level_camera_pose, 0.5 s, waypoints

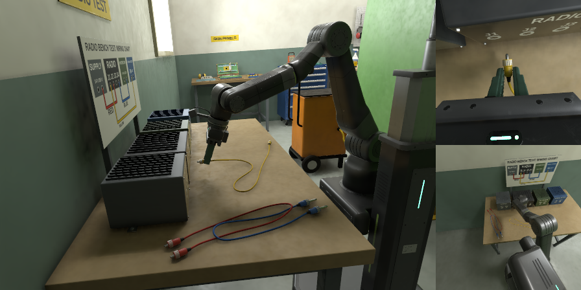R -59 349 858, -33 94 -2, -5 0 100, 15. Base. Camera 414, -2 33 94, 100 6 0
R485587464467594498495500600015 B500500500

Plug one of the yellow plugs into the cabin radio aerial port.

R484589460468595497493500600000
